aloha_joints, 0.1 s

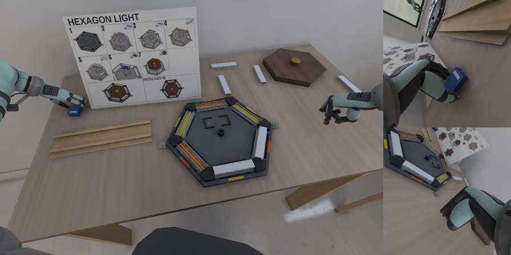R joints 54 76 -43 100 120 -69 -10, 516 -276 99, 0 -1 -100, 53 85 -1, 0, tips 18 37 67, 15 38 104, 5 37 62. L joints 33 64 0 50 130 -105 -75, 498 553 20, 28 6 -96, -23 97 -1, 45, tips 12 -10 104, 18 -68 105, 3 -69 105. Torso joints 232. Base. Head 12 46. Camera 142 18 497, 57 14 -81, 21 -98 -3
[0.575, 1.110, 0.000, 0.876, 2.263, -1.834, -1.304, 0.56, 0.012, -0.010, 0.104, 0.018, -0.068, 0.105, 0.003, -0.069, 0.105, 0.942, 1.323, -0.745, 1.737, 2.088, -1.198, -0.169, 0.00, 0.018, 0.037, 0.067, 0.015, 0.038, 0.104, 0.005, 0.037, 0.062, 0.232, 0.000, 0.000, 0.000, 0.210, 0.802]

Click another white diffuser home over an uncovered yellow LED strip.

[0.574, 1.107, 0.000, 0.875, 2.258, -1.829, -1.308, 0.57, 0.013, -0.011, 0.104, 0.018, -0.068, 0.105, 0.003, -0.068, 0.105, 0.942, 1.323, -0.745, 1.737, 2.089, -1.198, -0.169, 0.00, 0.018, 0.038, 0.068, 0.015, 0.039, 0.105, 0.005, 0.036, 0.063, 0.232, 0.000, 0.000, 0.000, 0.209, 0.802]
